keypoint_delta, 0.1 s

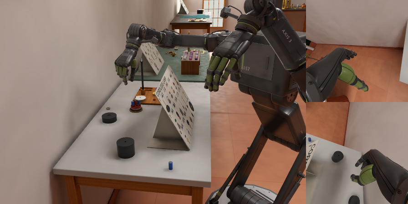R -121 419 1222, -1 100 3, -53 2 -85, 16, tips 15 24 125, 15 68 126, 6 43 75, -10 40 66, -21 39 59. L 188 273 769, 0 100 0, 82 0 58, 96, tips 15 12 123, 21 -106 124, 4 -106 125, -13 -107 122, -28 -104 102. Base. Camera 708, -1 40 92, 100 3 0

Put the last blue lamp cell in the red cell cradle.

R517502450504500497496500503t500500500i500500500m500500500r500500500l500500500 L500500500500500500500500500 B500500500
